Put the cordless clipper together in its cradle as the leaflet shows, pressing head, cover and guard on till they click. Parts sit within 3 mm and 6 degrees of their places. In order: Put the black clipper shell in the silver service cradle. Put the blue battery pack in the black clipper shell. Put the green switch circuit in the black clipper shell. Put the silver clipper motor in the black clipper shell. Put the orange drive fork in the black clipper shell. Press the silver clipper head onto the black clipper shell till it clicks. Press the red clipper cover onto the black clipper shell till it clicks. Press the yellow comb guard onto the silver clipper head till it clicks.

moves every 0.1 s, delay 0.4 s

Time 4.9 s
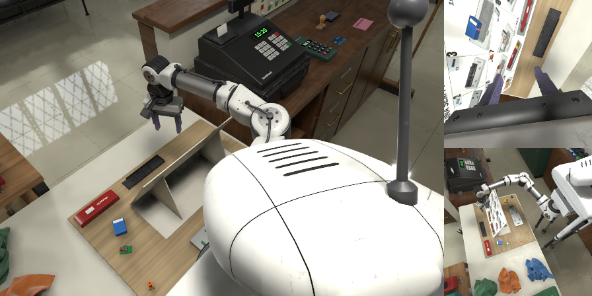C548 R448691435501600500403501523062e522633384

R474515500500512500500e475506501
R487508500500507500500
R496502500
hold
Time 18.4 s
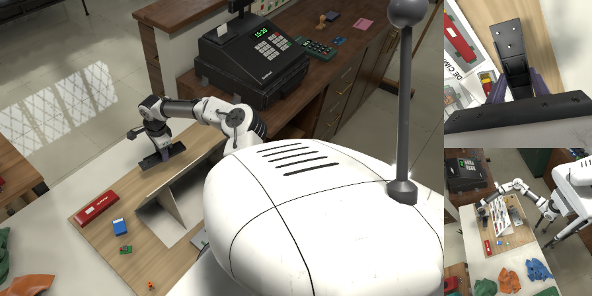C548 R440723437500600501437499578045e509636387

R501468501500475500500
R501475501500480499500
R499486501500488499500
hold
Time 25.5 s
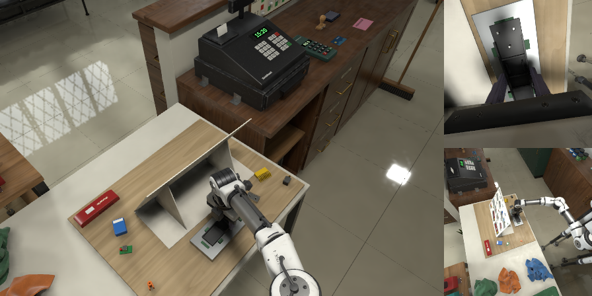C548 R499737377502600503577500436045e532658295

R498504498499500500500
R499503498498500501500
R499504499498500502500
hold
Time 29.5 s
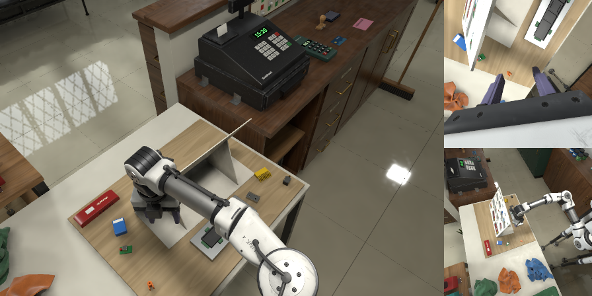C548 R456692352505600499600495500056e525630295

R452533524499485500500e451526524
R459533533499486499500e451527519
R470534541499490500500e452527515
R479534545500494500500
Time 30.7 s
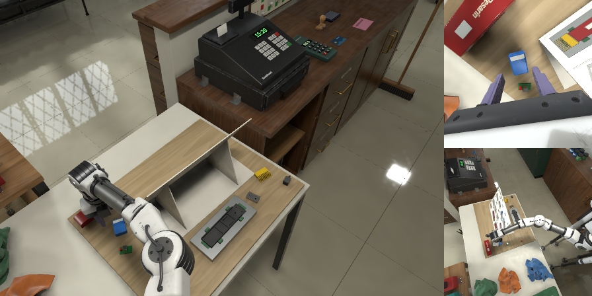C548 R409733375509600498591493541056e470659315

hold
hold
hold
hold
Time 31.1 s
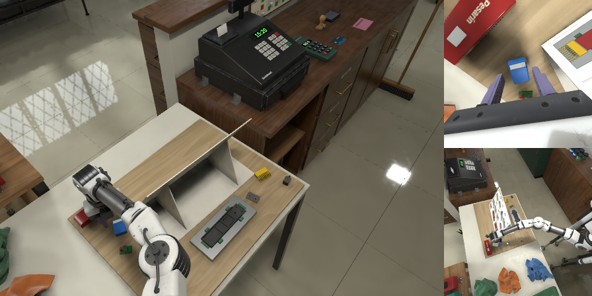C548 R409737376508600499591493541056e468663314

hold
R501500500
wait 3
R501504502
R502508503e498501499
R501510503
R500509502
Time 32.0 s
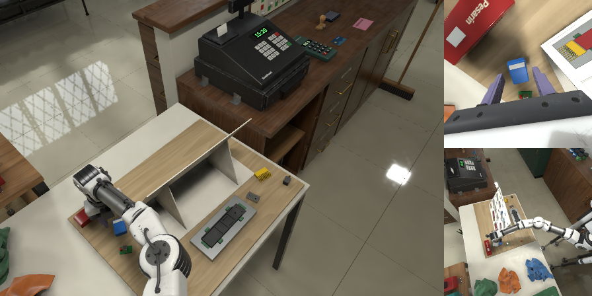C548 R410737376508600499591493541056e468663314

R500509501
R501507500
R500504500
hold
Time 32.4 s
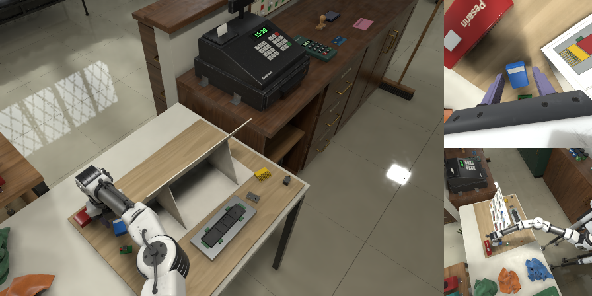C548 R410741377508600499591493541056e467665314

hold
R500500500500500500460
R500500500500500500460
R500500500500500500460
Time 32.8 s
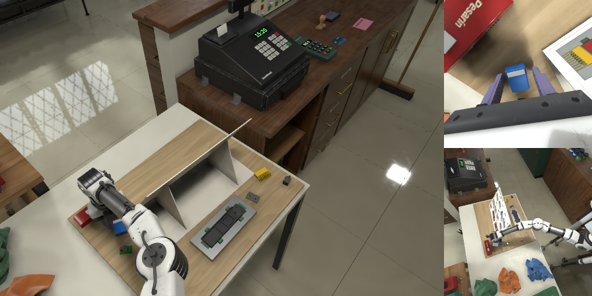C548 R410743378508600499591493541056e466666314

hold
R500500500500500500460
R500500500500500500461
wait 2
R500493500
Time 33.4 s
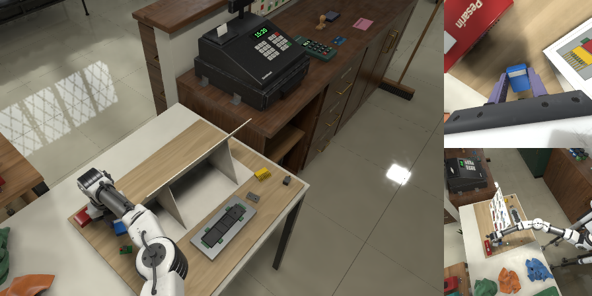C548 R410743378508600499591493541038e466666314

R500486500
R499477499
R499472499
R499474500
R500482500
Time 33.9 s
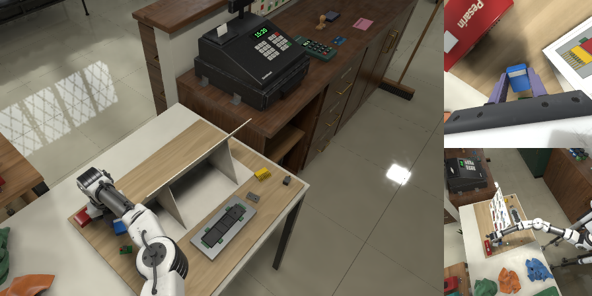C548 R410741378508600499591493541038e466665314

R500491500
hold
Re500497499
hold
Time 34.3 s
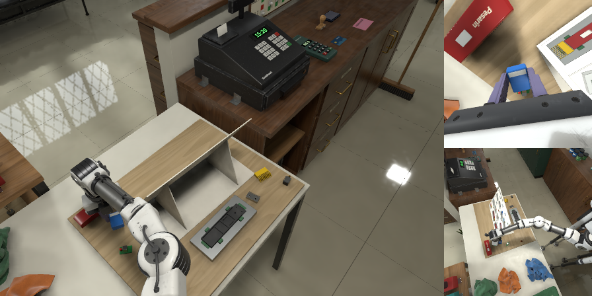C548 R410731377508600499591493541038e468660314

hold
hold
hold
R501489501
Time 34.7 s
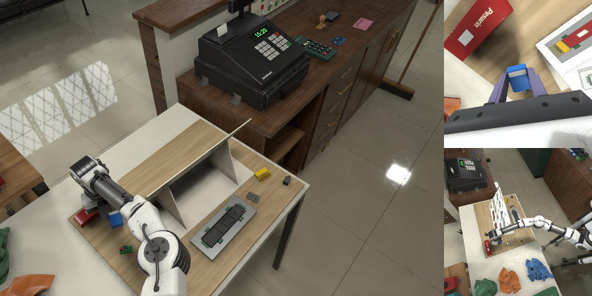C548 R410729377508600499591493541038e468658314

R501477501
R503466501500501500500
R506460501500503500500e506477498
R512453499500507500500e512472497
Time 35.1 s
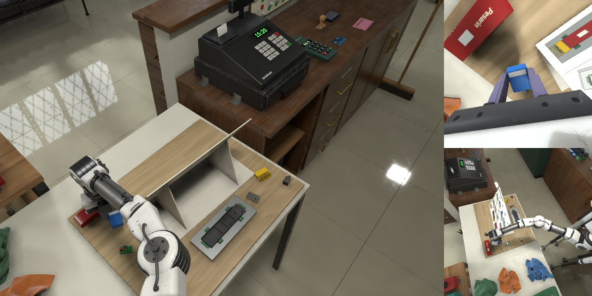C548 R410728377508600499591493541038e468658314

R519448497500511501500e519471497
R526445497500513501500e524471495
R530445497500514500500e524472493
R533447497499514500500e523473491
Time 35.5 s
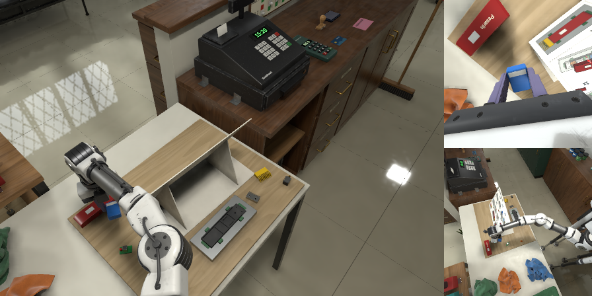C548 R413711378508600499593493536038e472649314

R537449497499513500500e523474490
R542455498500514501500e528477489
R548464497500514501500e532480488
R553475494500514500500e538485486
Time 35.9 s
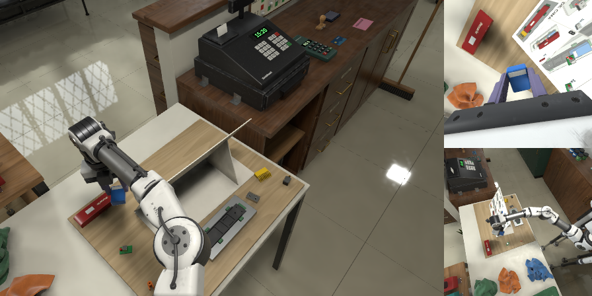C548 R423690377507600498598494519038e480639312

R556486490499514500500e542489483
R558498488499513500500e546494481
R559510488499513500500e547500479
R557522489500514500500e545505479
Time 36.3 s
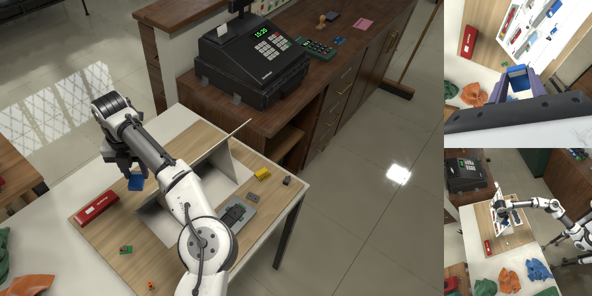C548 R445672375505600497600495496038e497627306

R553531491500514500500e540511481
R545540493499514500500e533515484
R535547495499514501500e526519489
R525553496499513500500e520523493
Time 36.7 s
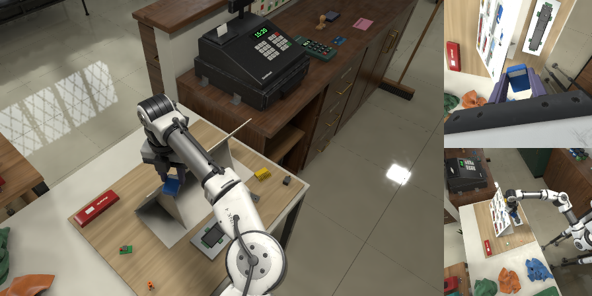C548 R471675371504600496597495475038e517627298

R519557497500513500500e516525496
R513560498500514500500e511526499
R508559498500513500500e507527502
R505553500500512500500e503526504
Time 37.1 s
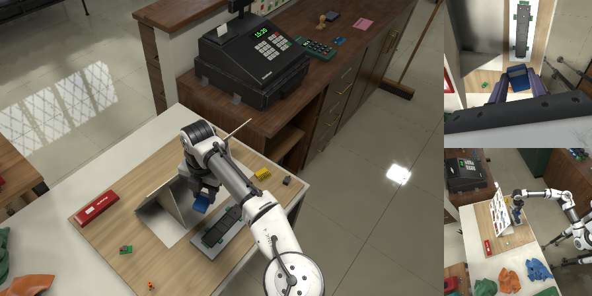C548 R486692369502600495591496458038e527632294

R504546501500510500500e500523505
R501537500500506500500e500520503
R499528499e500515502
R499519499e499509502
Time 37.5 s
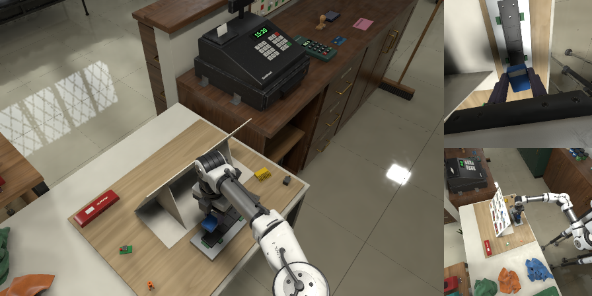C548 R491720368501600493579495439038e533646294

R499511499
hold
hold
hold
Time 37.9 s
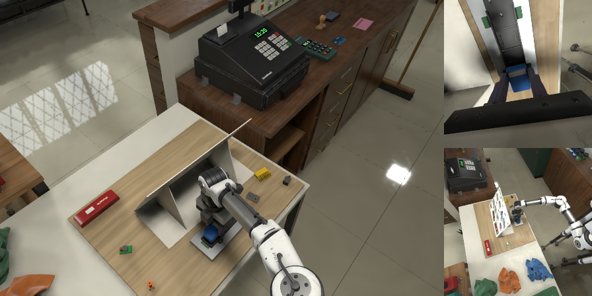C548 R491733368501600493576495435038e532653295

R499503500499500500500
R499507500499500499500
R499508500
R500507500
hold
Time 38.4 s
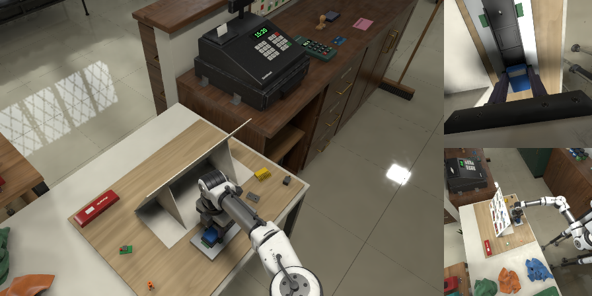C548 R491734368501600493576495435038e532654295

hold
R500502500499500500514
R500502500499500500510
R500502499500500501500
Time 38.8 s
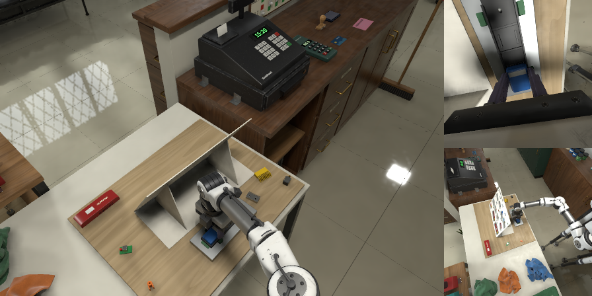C548 R491737368502600493576494435038e531655296

hold
hold
hold
hold
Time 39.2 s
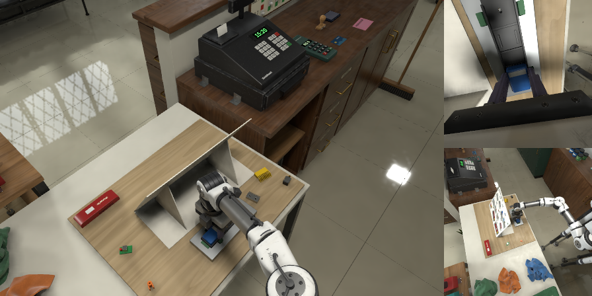C548 R491737368502600492576493435038e531656296

hold
R500489500500502500500
R497479498500505499500
R487476489501516498500e502481497
R476480480501527498476e504480494
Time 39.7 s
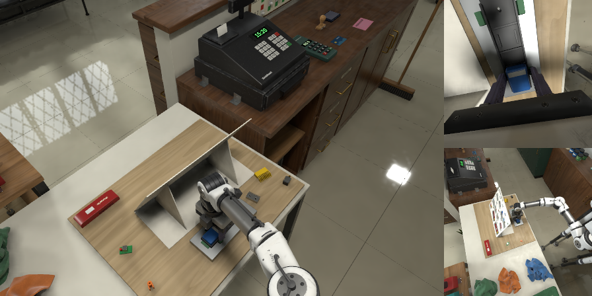C548 R491738368501600492576494435048e531656296

R470486474501532498500e503480494
R467492471502533499500e502483495
R465495472501534499500e499486498
R464496474501535499500e494487502
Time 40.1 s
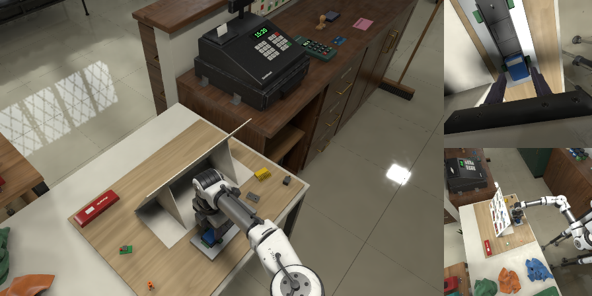C548 R487730365502600493564493423048e532651295

R462499477501535498500e490490506
R460503480501534499500e485492510
R457504487501534499500e478493515
R455506493501535499500e472497519
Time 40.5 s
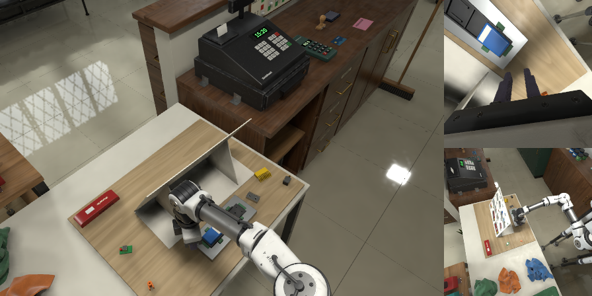C548 R471726351501600495512495401024e532642293

R455508498501535499500e470501520
R456509502501534500500e468504520
R456511506501534500500e466505519
R457511508501534500500e463508519
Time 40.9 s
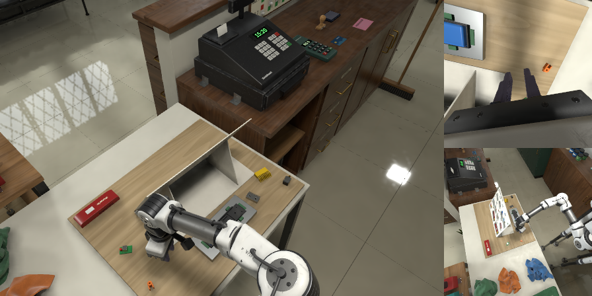C548 R455727345501600497468497405024e526639297

R458510512502534500500e462508517
R462509517502534500500e464508514
R471506521501529500500e468508511
R482505522501523500500
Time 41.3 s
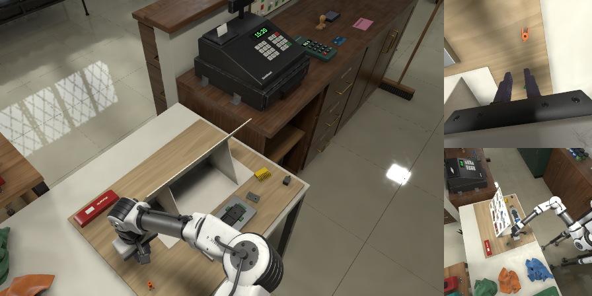C548 R436732346501600498425499433024e512641305

R492507515501514500500
R498508506501506501500
R501506502
hold
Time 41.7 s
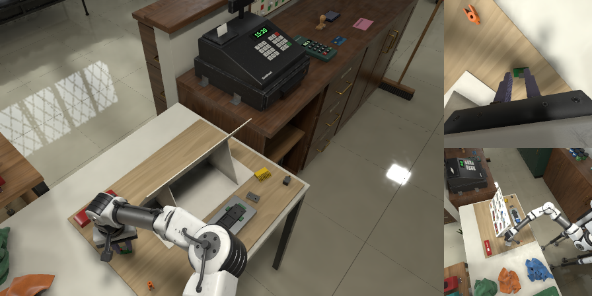C548 R420735354501600499403500477024e494645312

hold
hold
R499503500
R499507500
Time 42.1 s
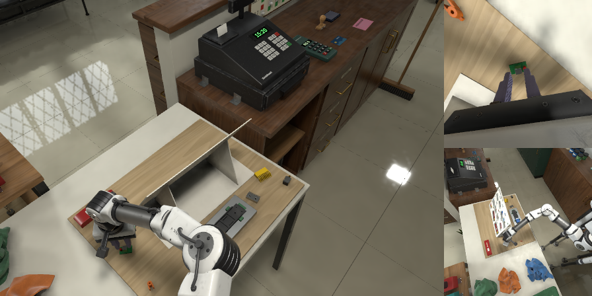C548 R420738356500600500402500483024e493647312

R499508501
R500507501
R500506500
R500506500
hold
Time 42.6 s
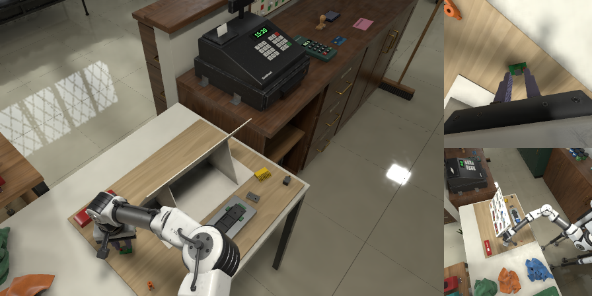C548 R420740356500600500402500483024e492649313

R500501500
R500500500500500500476
hold
R500500500
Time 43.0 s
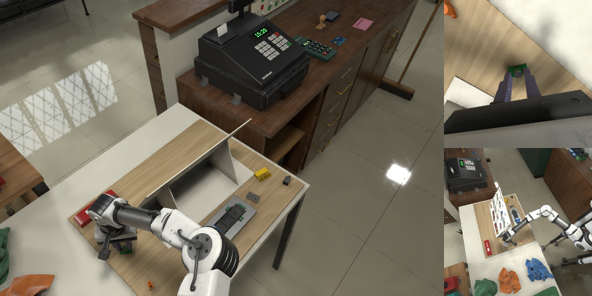C548 R420742356500600500402500483024e492650313

hold
hold
hold
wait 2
R501493500
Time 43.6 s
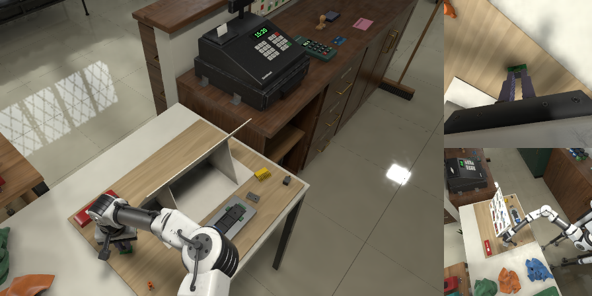C548 R420742356500600500402500483013e492650313

R501486499e502488498
R500477500
R499473500
R500476501
R500483501
R500491500
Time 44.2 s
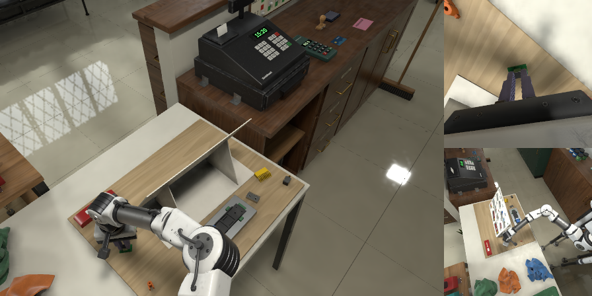C548 R420739356500600500402500483013e493648312

hold
hold
hold
hold
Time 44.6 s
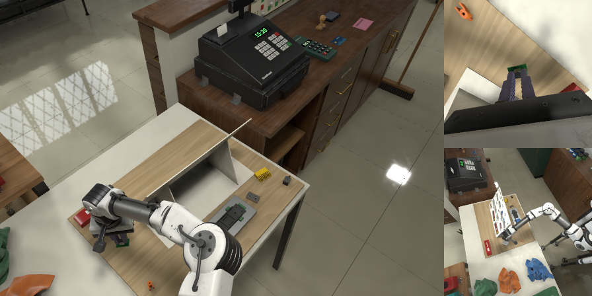C548 R420730356500600500402500483013e494643311

R506498493500493500500
R512495486500484500500e514491495
R517492481500477500500
R520491477500473500500
R523491475500471500500
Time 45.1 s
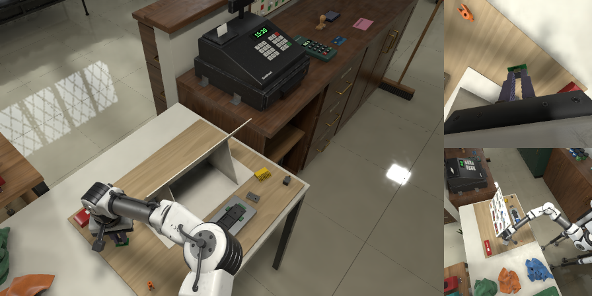C548 R421729355500600500402500479013e495642311

R524490474500470499500e528490486
R524489474499470499500e527487484
R524489474499470500500e527489483
R525490474499470500500e528492482
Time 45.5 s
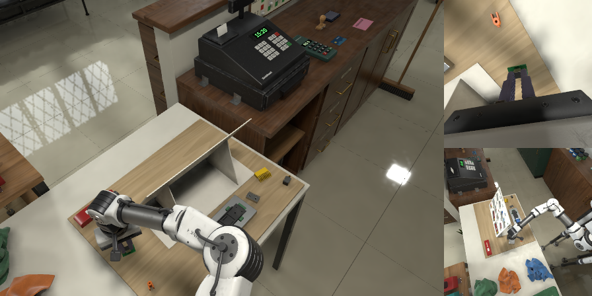C548 R428725347499600501415500448013e503639308

R525491475500470500500e528494481
R524492475500470500500e527495480
R523492475499470500500e525495479
R523492475499470499500e527506480
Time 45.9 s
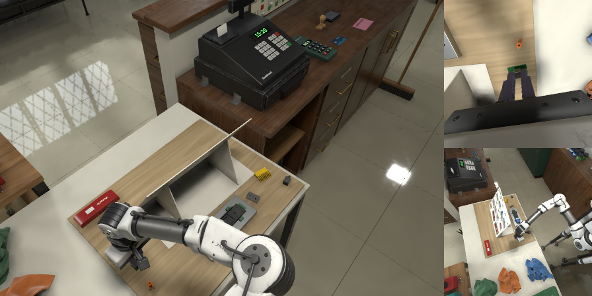C548 R439721336500600500446500416013e516634301

R522493476500470499500e530515480
R520494479500473500500
R517494483500478500500
R509496490499487500500
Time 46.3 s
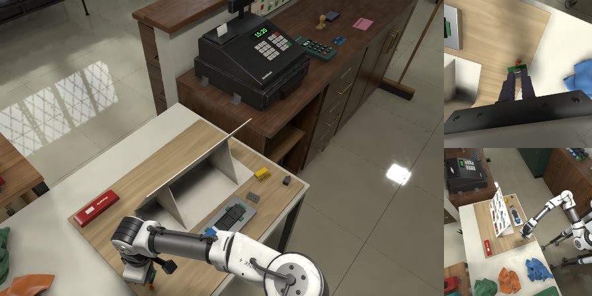C548 R449717325500600500489500401013e528632293

R503499496
hold
hold
hold
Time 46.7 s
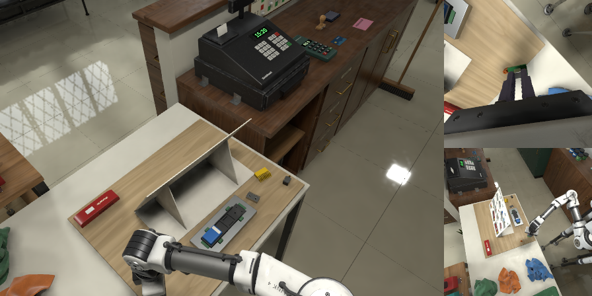C548 R458714317500600500526500404013e540636284

B500497500
B501492500
B502486500
B503480500
B503475500
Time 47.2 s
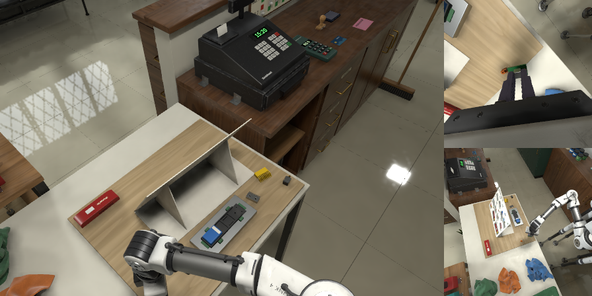C548 R458714317500600500527500404013e540636284

B503471499
B503467499
B504464500
B505461500
